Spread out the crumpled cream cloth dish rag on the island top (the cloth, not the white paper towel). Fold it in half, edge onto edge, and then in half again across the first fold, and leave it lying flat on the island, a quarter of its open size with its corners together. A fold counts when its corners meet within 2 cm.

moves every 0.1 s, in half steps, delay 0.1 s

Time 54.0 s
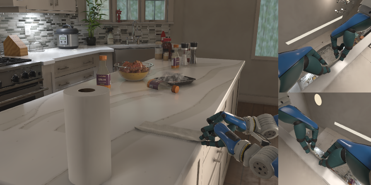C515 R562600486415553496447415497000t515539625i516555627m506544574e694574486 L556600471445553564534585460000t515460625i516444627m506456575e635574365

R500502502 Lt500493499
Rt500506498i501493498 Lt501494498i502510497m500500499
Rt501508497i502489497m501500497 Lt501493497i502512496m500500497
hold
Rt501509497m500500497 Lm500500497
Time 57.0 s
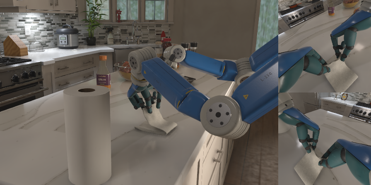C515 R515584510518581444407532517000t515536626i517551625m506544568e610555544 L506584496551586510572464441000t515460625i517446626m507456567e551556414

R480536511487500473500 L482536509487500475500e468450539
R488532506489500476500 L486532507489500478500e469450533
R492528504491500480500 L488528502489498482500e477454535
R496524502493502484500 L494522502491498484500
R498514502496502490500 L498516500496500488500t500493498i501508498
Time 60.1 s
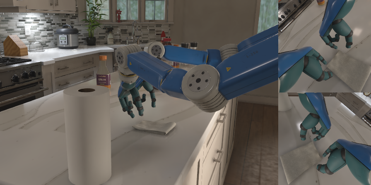C515 R509585517537591482407537498019t515523624i515570625m506544574e595541542 L498585495536591481562461431019t515477625i515429625m507456574e543544420

R512484502524476507500 L506482488493520520500
R518480503524478507500t500494500i500506500 L507480484495520518500t500505500i500496500
R534468511517482513500 L513468465503516518500t500506500i500494500
R553456520505484520500 L520456447513514517500i500495500
R563452525499488522500 L525452437519510515500
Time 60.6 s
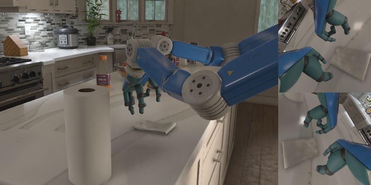C515 R515579520528596504405528486027t515518624i515576625m506544574e602541550 L500579488516596477556472422026t515482625i515424625m507456574e543547409

R563454523497490520500 L527454437516508511500
R555460520497492516500 L524460445514508507500
R543470516496494512500 L518468457510506506500
R524484509498498508500 L509482476506504504500
R510492504
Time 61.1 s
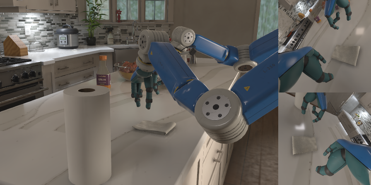C515 R527570525513599503403514480028t515517624i515576625m506544574e617544559 L504570476507599488553486416028t515482625i515424625m507456574e546552394

hold
hold
hold
hold
hold
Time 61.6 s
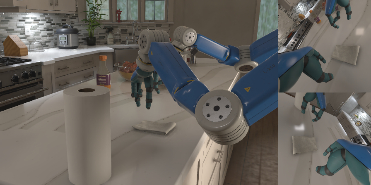C515 R527570525513599503403514480028t515517624i515576625m506544574e617544560 L504570476507599488552486416028t515482625i515424625m507456574e546552394

hold
hold
hold
hold
hold
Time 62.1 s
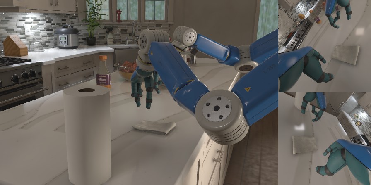C515 R527570525513599503403514480028t515517624i515576625m506544574e617544560 L504570476507599488552486416028t515482625i515424625m507456574e546552394

done
